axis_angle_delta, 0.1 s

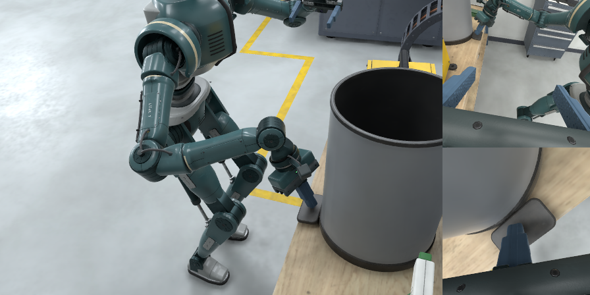R 505 -417 31, 46 -1 -89, -45 -87 -23, 0. L 371 105 251, -15 -91 -37, -99 17 0, 110. Camera 643 -1136 802, -35 69 -63, 92 38 -9

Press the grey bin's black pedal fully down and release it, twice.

right position: 0.0 0.1 0.2; rotation: 0.17 0.98 0.07 1.0
left position: 0.1 -0.1 0.0; rotation: 0.67 0.74 -0.06 0.1
